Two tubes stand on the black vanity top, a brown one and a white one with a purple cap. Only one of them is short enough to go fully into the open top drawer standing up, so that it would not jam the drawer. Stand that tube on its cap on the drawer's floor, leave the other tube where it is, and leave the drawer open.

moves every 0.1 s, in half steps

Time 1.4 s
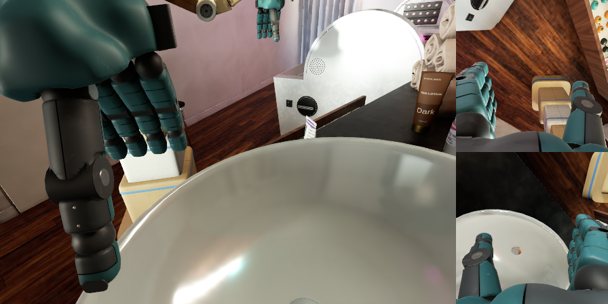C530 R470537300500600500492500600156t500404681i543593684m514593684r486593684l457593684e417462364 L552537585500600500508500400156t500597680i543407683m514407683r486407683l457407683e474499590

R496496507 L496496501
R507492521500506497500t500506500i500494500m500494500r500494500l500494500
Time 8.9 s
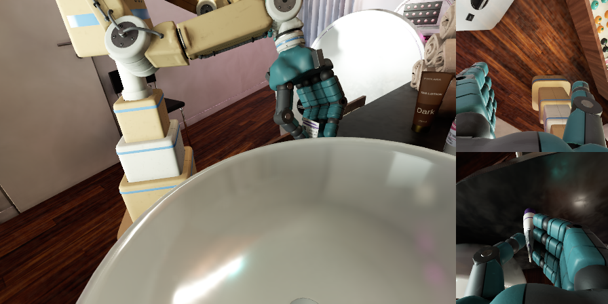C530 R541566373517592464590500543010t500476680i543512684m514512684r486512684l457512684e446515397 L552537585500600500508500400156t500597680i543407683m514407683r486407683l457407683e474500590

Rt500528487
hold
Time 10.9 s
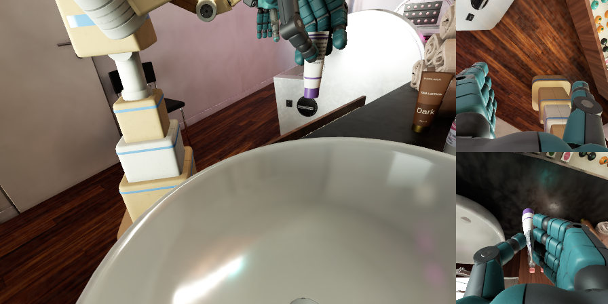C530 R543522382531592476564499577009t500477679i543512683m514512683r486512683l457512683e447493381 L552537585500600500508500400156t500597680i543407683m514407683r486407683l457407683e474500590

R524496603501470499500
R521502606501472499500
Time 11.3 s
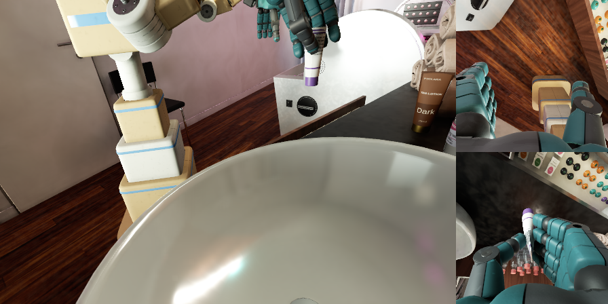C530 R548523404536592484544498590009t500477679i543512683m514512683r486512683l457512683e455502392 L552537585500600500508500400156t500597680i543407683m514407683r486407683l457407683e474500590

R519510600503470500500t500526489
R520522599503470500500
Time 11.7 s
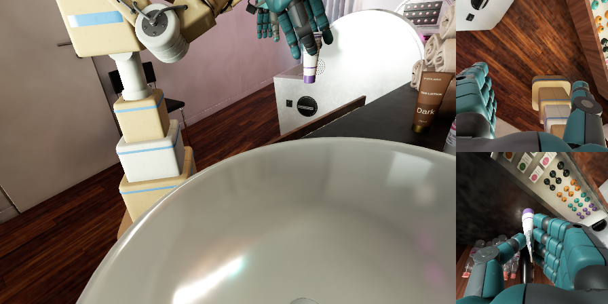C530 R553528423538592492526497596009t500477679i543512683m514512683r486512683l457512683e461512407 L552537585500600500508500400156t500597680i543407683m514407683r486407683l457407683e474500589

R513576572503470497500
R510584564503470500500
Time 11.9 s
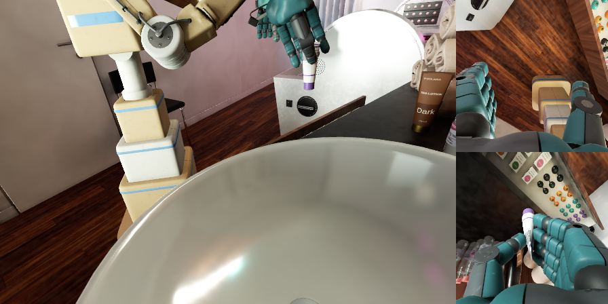C530 R555535431539592497515496599009t500477679i543512683m514512683r486512683l457512683e460518414 L552537585500600500508500400156t500597680i543407683m514407683r486407683l457407683e474500589

R511586562501470499500
R510584561503470497500
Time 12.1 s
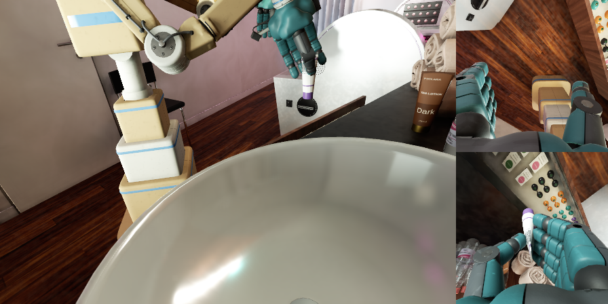C530 R557547440539592504501496600009t500477679i543512683m514512683r486512683l457512683e458522420 L552537585500600500508500400156t500597680i543407683m514407683r486407683l457407683e474500589

R507580558503472497500
R506570551503476497500
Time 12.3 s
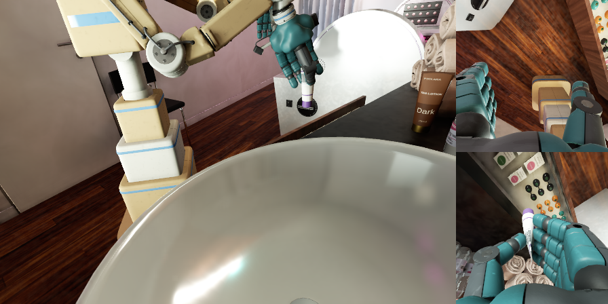C530 R558556446539592509490495599009t500477679i543512683m514512683r486512683l457512683e456526425 L552537585500600500508500400156t500597680i543407683m514407683r486407683l457407683e474500589

R506560542501480499500
R501536524501488499500
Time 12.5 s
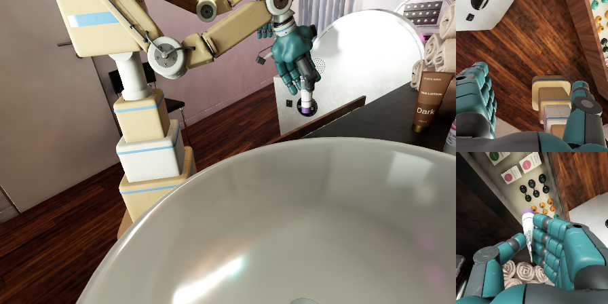C530 R559563451538592512482494598009t500477679i543512683m514512683r486512683l457512683e456528429 L552537585500600500508500400156t500597680i543407683m514407683r486407683l457407683e474500589

hold
R497496500
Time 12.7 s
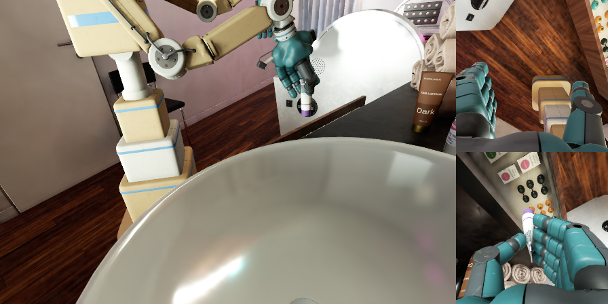C530 R559565453538592513480494598009t500477679i543512683m514512683r486512683l457512683e455528430 L552537585500600500508500400156t500597680i543407683m514407683r486407683l457407683e474500589

hold
hold
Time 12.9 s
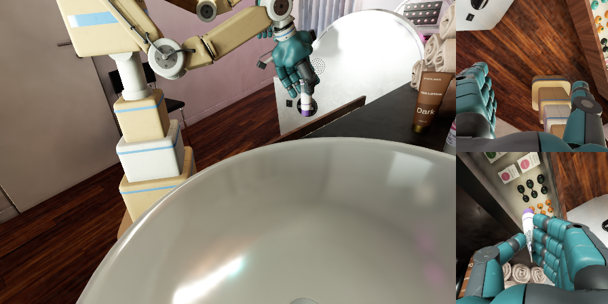C530 R559565452538591513480494598009t500477679i543512683m514512683r486512683l457512683e455528430 L552537585500600500508500400156t500597680i543407683m514407683r486407683l457407683e474500589

hold
R499496499
hold
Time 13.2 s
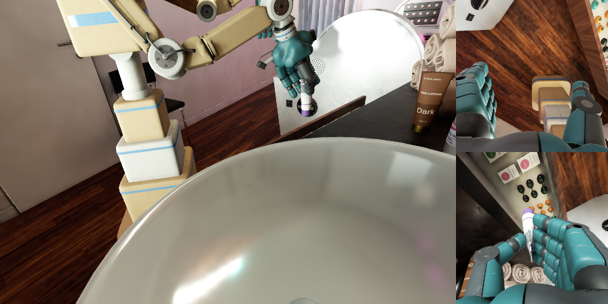C530 R559565452538591513481494598009t500477679i543512683m514512683r486512683l457512683e455528430 L552537585500600500508500400156t500597680i543407683m514407683r486407683l457407683e474500589

R499496499
hold
hold
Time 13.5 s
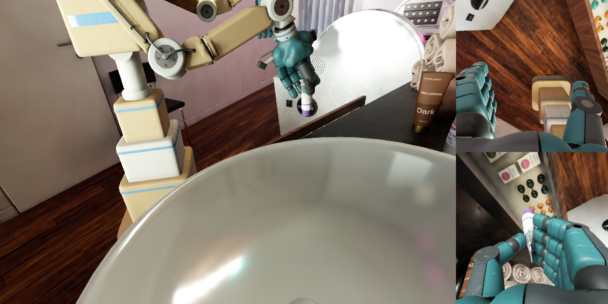C530 R560565452538591513481494598009t500477679i543512683m514512683r486512683l457512683e455528429 L552537585500600500508500400156t500597680i543407683m514407683r486407683l457407683e474500589

hold
R496498501m500487494r500487494 L497500500
R494506503e510508507 L497508500e507502496
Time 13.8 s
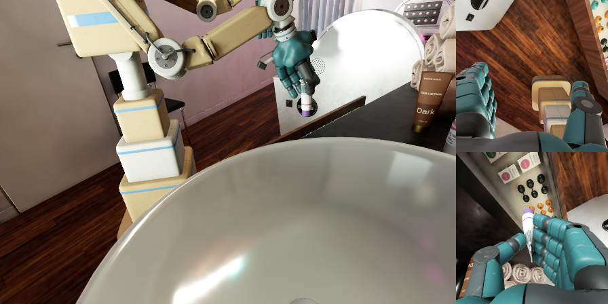C530 R559565452538591513481494598009t500477679i543512683m514512683r486512683l457512683e455528429 L552538585500600500508500400156t500597680i543407683m514407683r486407683l457407683e474500589

R496518501e510522507 L497522500e508516497
R496532501e511534506 L496534501e508528497
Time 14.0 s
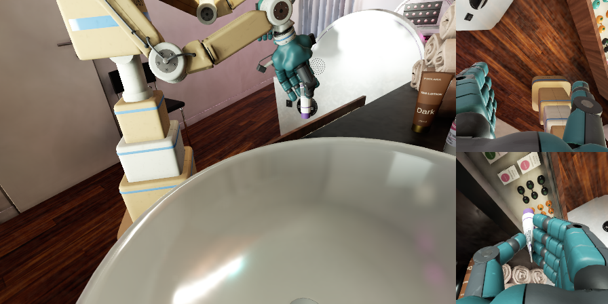C530 R559568452538591513481494598009t500477679i543512683m514512683r486512683l457512683e455531430 L552540585500600500508500400156t500597680i543407683m514407683r486407683l457407683e474503589

R499540501e508538506 L499544501e507534499
R499550501e507542507 L497556500e504540496
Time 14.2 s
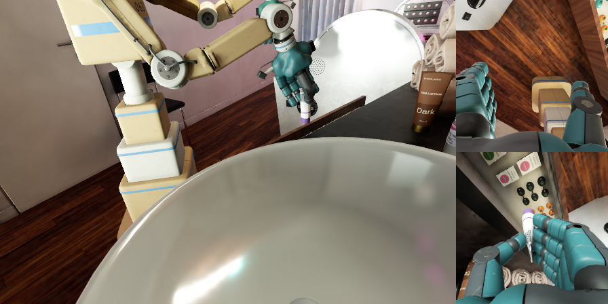C530 R559574452538591513481494598009t500477679i543512683m514512683r486512683l457512683e455536430 L552547585500600500508500400156t500597680i543407683m514407683r486407683l457407683e474507589

R497548500e507542507 L496556501e504540496
R497542500e508540506 L496550501499500501500e507536496
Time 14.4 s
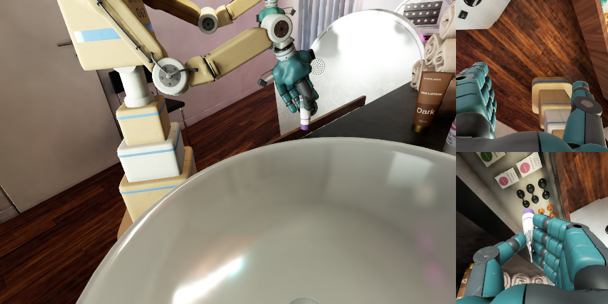C530 R559580452538591513481494598009t500477679i543512683m514512683r486512683l457512683e455541430 L552553585499600500508500400156t500597680i543407683m514407683r486407683l457407683e474513589

R497536500e510538504 L496544501e508534497
R497534500e510538504 L497542500e510534496
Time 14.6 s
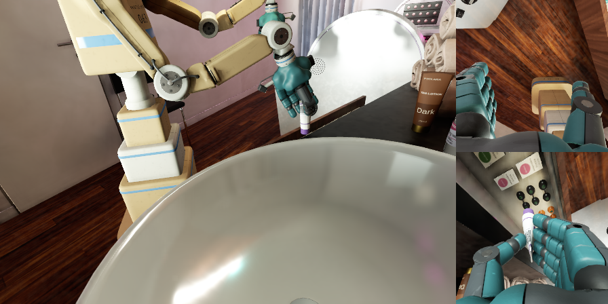C530 R559583452538591513481494598009t500477679i543512683m514512683r486512683l457512683e455545430 L552557585499600500508500400156t500597680i543407683m514407683r486407683l457407683e474518589

R497536500e510538504 L497544500501500501500e510534496
R497538500e511538506 L496546501e510534496
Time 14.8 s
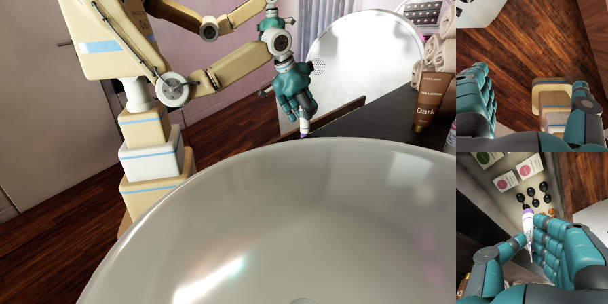C530 R559589452538591513481494598009t500477679i543512683m514512683r486512683l457512683e455550429 L552564585498600500508500400156t500597680i543407683m514407683r486407683l457407683e474522589

R497534500e511538506 L494544500499500501500e508536497
R499536501e510538504 L494548500499500501500e508538497
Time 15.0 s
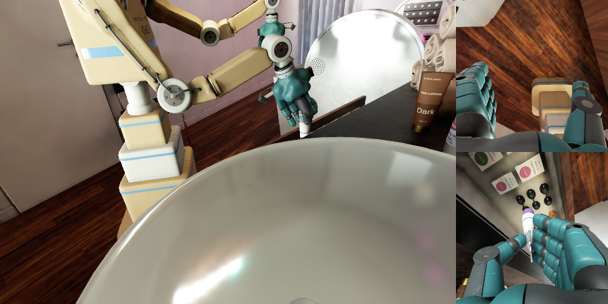C530 R559593452538591513481494598009t500477679i543512683m514512683r486512683l457512683e455554429 L552569585498600500508500400156t500597680i543407683m514407683r486407683l457407683e474527589

R499536501e511538506 L496548501e508536497
R497536500e510538504 L496546501e510536496
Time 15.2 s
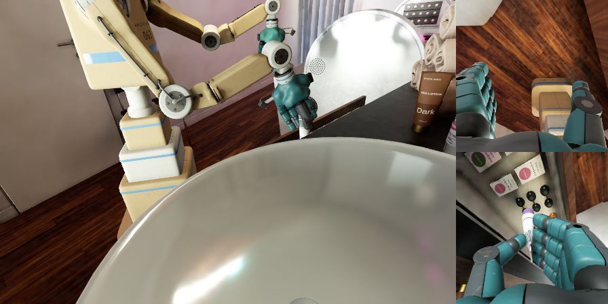C530 R559597452538591513481494598009t500477679i543512683m514512683r486512683l457512683e455559429 L552575585497600500508500400156t500597680i543407683m514407683r486407683l457407683e474532589

R497532500e511538503 L497544500500500503500e510534496
R497538500e510540504 L494552500e510538496
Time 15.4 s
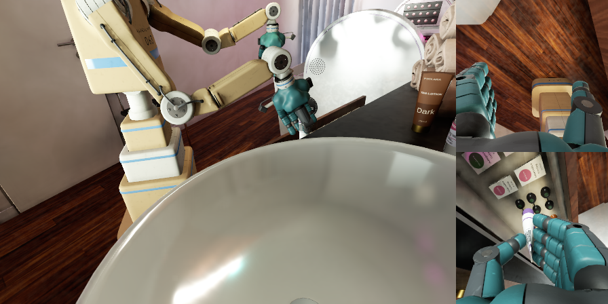C530 R559602452538591513481494598009t500477679i543512683m514512683r486512683l457512683e455563429 L552580585496600500508500400156t500597680i543407683m514407683r486407683l457407683e475537589

R497536500e510540504 L494552500e508540497
R497528500e513538501 L496542501e508538497
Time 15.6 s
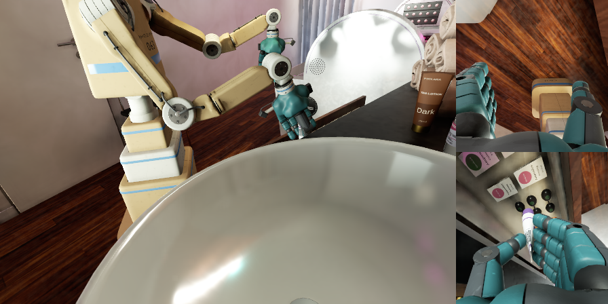C530 R559606452538591513481494598009t500477679i543512683m514512683r486512683l457512683e455568428 L551586585495600500508500400156t500597680i543407683m514407683r486407683l457407683e475542589

R499514501e514530500 L497524500500500500500e513526499
hold
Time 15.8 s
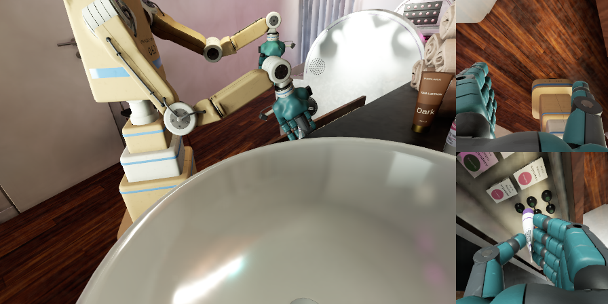C530 R559608452538591513481494598009t500477679i543512683m514512683r486512683l457512683e456572428 L552588585495600500508500400156t500597680i543407683m514407683r486407683l457407683e475547590

hold
hold
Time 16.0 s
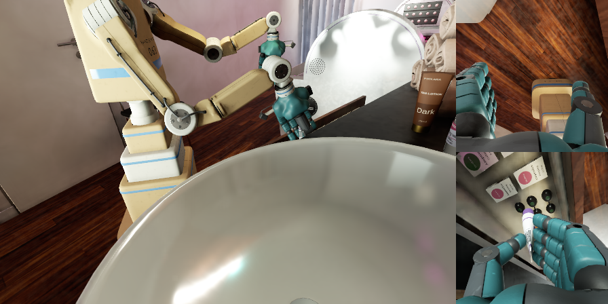C530 R559607452539591513481494598009t500477679i543512683m514512683r486512683l457512683e456572428 L552588585495600500508500400156t500597680i543407683m514407683r486407683l457407683e475547590

R497498500
hold
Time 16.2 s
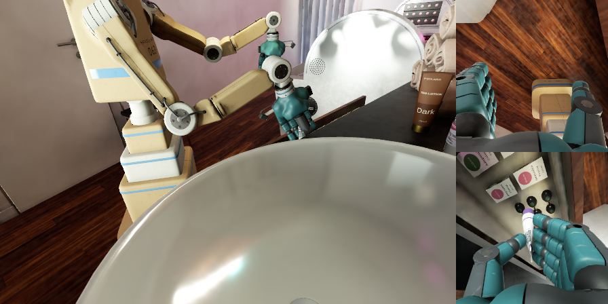C530 R559607452538591513481494598009t500477679i543512683m514512683r486512683l457512683e456572428 L551588585495600500508500400156t500597680i543407683m514407683r486407683l457407683e475547590

R499502499
R500522494
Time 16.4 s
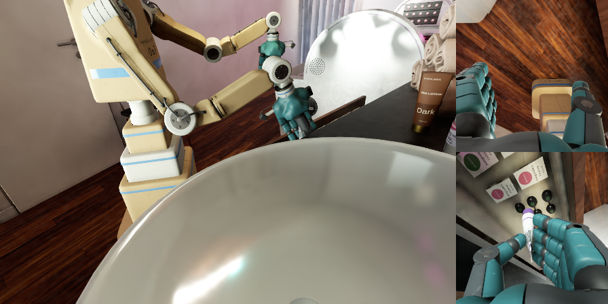C530 R559608452538591513481494598009t500477679i543512683m514512683r486512683l457512683e456572428 L551588585495600500508500400156t500597680i543407683m514407683r486407683l457407683e475547590

R503544486497500500500
R508554480
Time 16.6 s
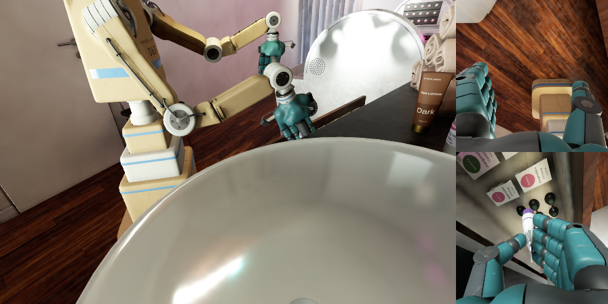C530 R560614450538592513480495598009t500477679i543512683m514512683r486512683l457512683e455573428 L551588585495600500508500400156t500597680i543407683m514407683r486407683l457407683e475547590

R511548477
R513538476
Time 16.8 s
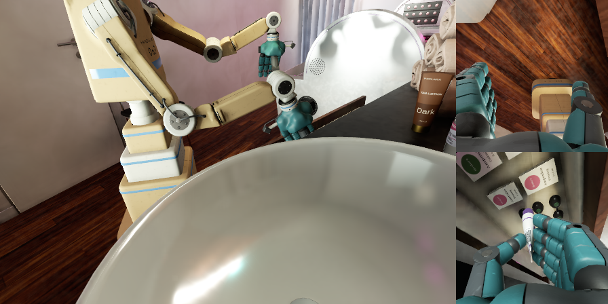C530 R562620448538592513480495598009t500477679i543512683m514512683r486512683l457512683e455573428 L552588585495600500508500400156t500597680i543407683m514407683r486407683l457407683e475547590

R511530480
R506514489
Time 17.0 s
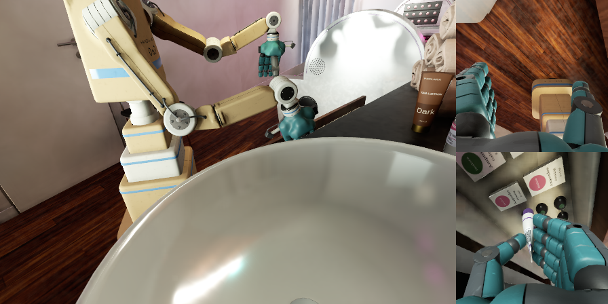C530 R563623446538592512480495598009t500477679i543512683m514512683r486512683l457512683e456572427 L551588585495600500508500400156t500597680i543407683m514407683r486407683l457407683e475547590

hold
hold
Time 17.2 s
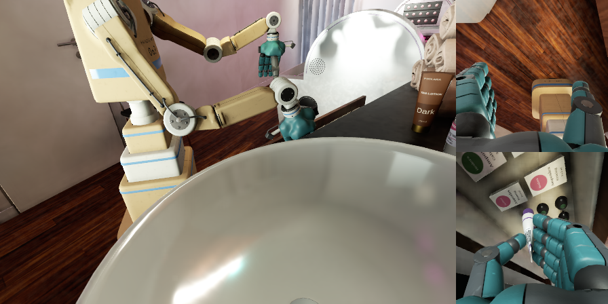C530 R563623446538592512480495598009t500477679i543512683m514512683r486512683l457512683e456572427 L551588585495600500508500400156t500597680i543407683m514407683r486407683l457407683e475547590

Rt500525490m500486493
R499498501
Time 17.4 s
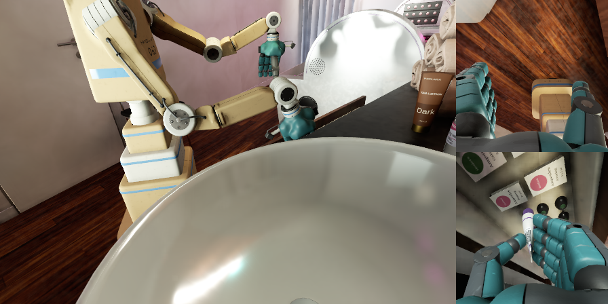C530 R563623446538592512481495598009t500477679i543512683m514512683r486512683l457512683e455572427 L551588585495600500508500400156t500597680i543407683m514407683r486407683l457407683e475547590

hold
R496504501
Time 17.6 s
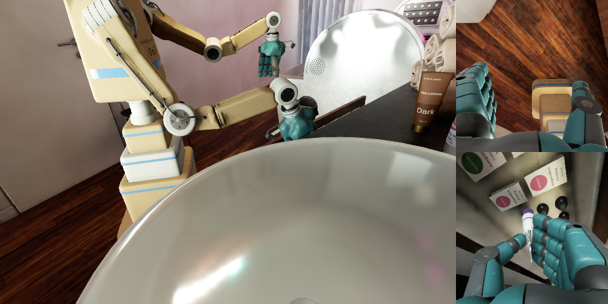C530 R563623446538592512481495598009t500477679i543512683m514512683r486512683l457512683e456572427 L551588585495600500508500400156t500597680i543407683m514407683r486407683l457407683e475547590

R490520504
R487530504
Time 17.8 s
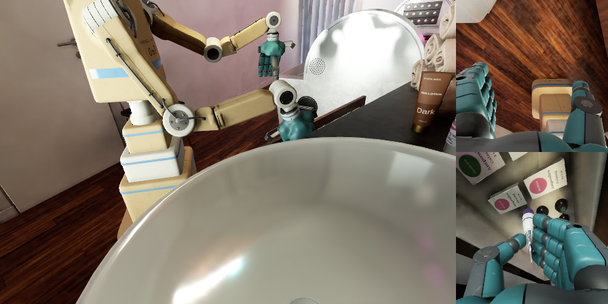C530 R562627446538592512480495598009t500477679i543512683m514512683r486512683l457512683e455573428 L551588585495600500508500400156t500597680i543407683m514407683r486407683l457407683e475547590

R493530501
R497522500
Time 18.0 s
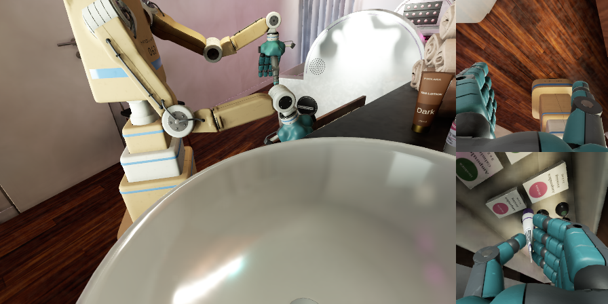C530 R562629446538592512480495598009t500477679i543512683m514512683r486512683l457512683e454574429 L551588585495600500508500400156t500597680i543407683m514407683r486407683l457407683e475547590

R499518501
R499510501
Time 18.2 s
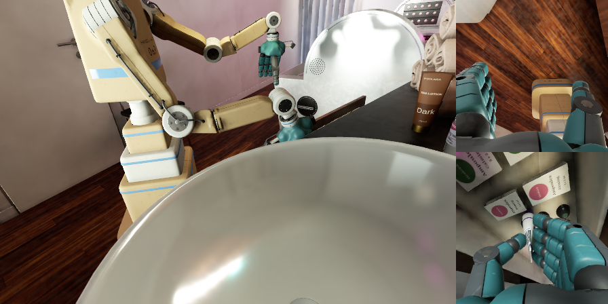C530 R562632446538592512481495598009t500477679i543512683m514512683r486512683l457512683e453574429 L551588585495600500508500400156t500597680i543407683m514407683r486407683l457407683e475547590

hold
hold
hold
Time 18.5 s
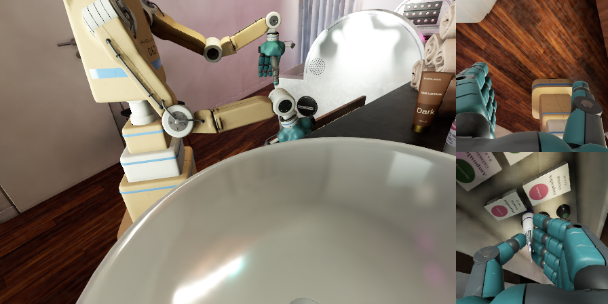C530 R562632446538592512481495598009t500477679i543512683m514512683r486512683l457512683e454574429 L551588585495600500508500400156t500597680i543407683m514407683r486407683l457407683e475547590

Rt500513496i500494498m500493497r500493497l500494498
Rt500501500i500501500m500501500r500501500l500501500
Rt500499500
Rt500499500i500501500m500501500r500501500l500501500
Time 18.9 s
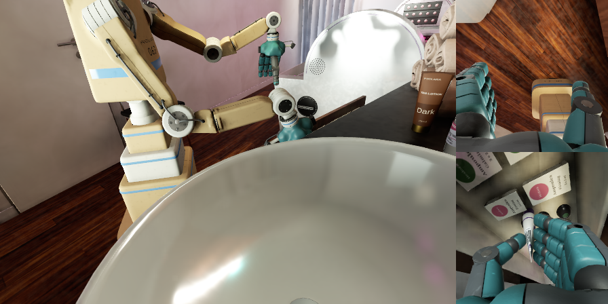C530 R562632446538592512481495598012t500475680i543513684m514513684r486513684l457513684e454574429 L551588585495600500508500400156t500597680i543407683m514407683r486407683l457407683e475547589

Rt500498500i500502500m500502500r500502500l500502500
Rt500498500i500503500m500503500r500503500l500503500
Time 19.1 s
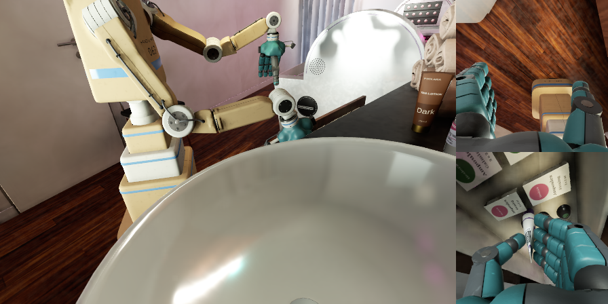C530 R562632446538592512481495598015t500474680i543515684m514515684r486515684l457515684e454574429 L551588585495600500508500400156t500597680i543407683m514407683r486407683l457407683e475547589

Rt500491500i500512500m500511499r500514500l500512500
Rt500484500i500516500m500519500r500517500l500516500
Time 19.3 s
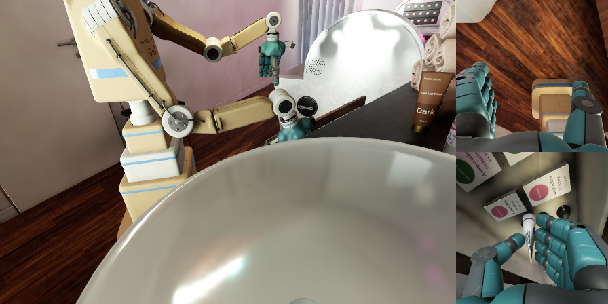C530 R562633446538592512481495598024t500471680i543521684m514521684r486521684l457521684e453574430 L552588585495600500508500400156t500597680i543407683m514407683r486407683l457407683e475547589

Rt500487500i500514500m500515500r500514500l500514500
Rt500493500m500508500
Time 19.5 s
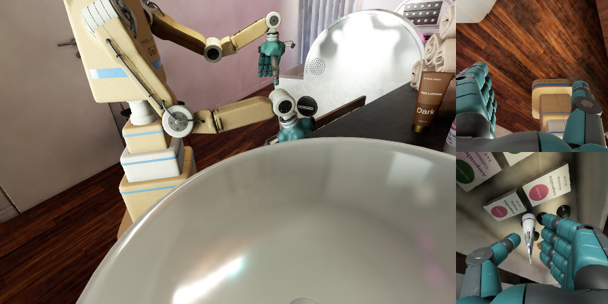C530 R562632446538592512481495598042t500462680i543530684m514530684r486530684l457530684e453574429 L551588585495600500508500400156t500597680i543407683m514407683r486407683l457407683e475547589

Rt500499500
Rt500503500
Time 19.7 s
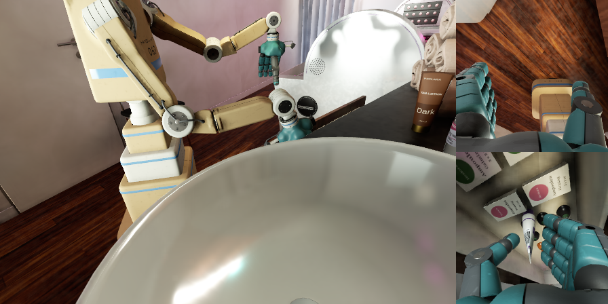C530 R562632446538592512481495598044t500462680i543532684m514532684r486532684l457532684e453574429 L551588585495600500508500400156t500597680i543407683m514407683r486407683l457407683e475547590

R497482503t500504500
R496454507
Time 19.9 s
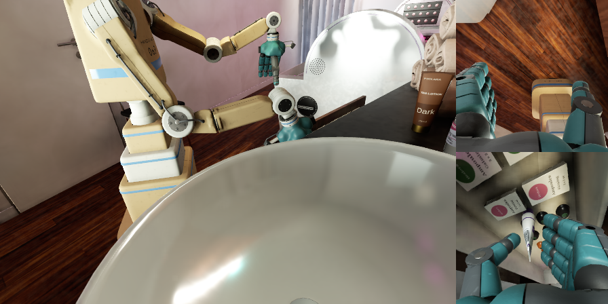C530 R562631446538592512481495598043t500463680i543532684m514532684r486532684l457532684e453574429 L551588585495600500508500400156t500597680i543407683m514407683r486407683l457407683e475547590

R492426514
R487408518
